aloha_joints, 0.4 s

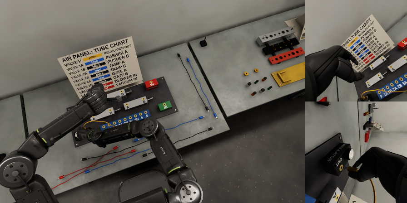R joints 71 -1 -110 73 15 -30 19, 550 175 94, 70 1 -71, 0 100 1, 4, tips 15 27 104, 13 50 106, 6 38 54, -9 36 48, -19 35 43. L joints 123 12 -109 88 86 -70 77, 567 -25 407, 0 0 -100, -100 0 0, 15, tips 13 -20 105, 13 -58 105, 5 -37 62, -8 -33 55, -18 -32 50. Torso joints 848. Base. Camera 186 -123 1220, 33 -11 -94, -34 -94 -1
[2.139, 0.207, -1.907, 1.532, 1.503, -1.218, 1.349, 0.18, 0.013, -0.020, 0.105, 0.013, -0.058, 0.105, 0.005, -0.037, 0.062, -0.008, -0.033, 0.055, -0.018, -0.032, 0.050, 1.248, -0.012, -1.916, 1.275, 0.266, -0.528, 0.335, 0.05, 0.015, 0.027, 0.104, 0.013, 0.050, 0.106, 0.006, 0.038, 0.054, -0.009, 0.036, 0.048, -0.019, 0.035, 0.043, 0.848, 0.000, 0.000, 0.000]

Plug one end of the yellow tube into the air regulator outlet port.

[2.138, 0.207, -1.907, 1.531, 1.503, -1.218, 1.350, 0.18, 0.013, -0.020, 0.104, 0.013, -0.059, 0.105, 0.005, -0.037, 0.062, -0.008, -0.033, 0.056, -0.017, -0.032, 0.050, 1.213, -0.029, -1.900, 1.237, 0.264, -0.549, 0.267, 0.00, 0.016, 0.034, 0.102, 0.014, 0.042, 0.104, 0.005, 0.038, 0.054, -0.009, 0.036, 0.048, -0.018, 0.034, 0.043, 0.848, 0.000, 0.000, 0.000]
